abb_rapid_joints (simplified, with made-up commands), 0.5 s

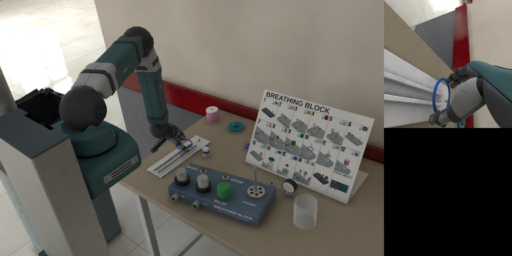R joints -23 76 103 -50 -44, 558 195 46, 47 -25 -85, 56 83 6, 70, tips 15 6 125, 21 92 126, 4 90 125. Torso joints 871. Base. Camera -354 -816 996, 58 61 -54, 66 -74 -12
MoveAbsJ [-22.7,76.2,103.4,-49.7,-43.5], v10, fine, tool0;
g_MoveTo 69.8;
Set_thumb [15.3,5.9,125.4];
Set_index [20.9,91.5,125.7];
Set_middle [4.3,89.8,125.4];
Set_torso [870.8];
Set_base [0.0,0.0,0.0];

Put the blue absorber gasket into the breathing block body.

MoveAbsJ [-22.8,74.4,104.9,-49.3,-43.5], v30, fine, tool0;
g_MoveTo 54.8;
Set_thumb [15.4,9.7,125.5];
Set_index [20.9,86.7,125.8];
Set_middle [4.3,89.5,125.4];
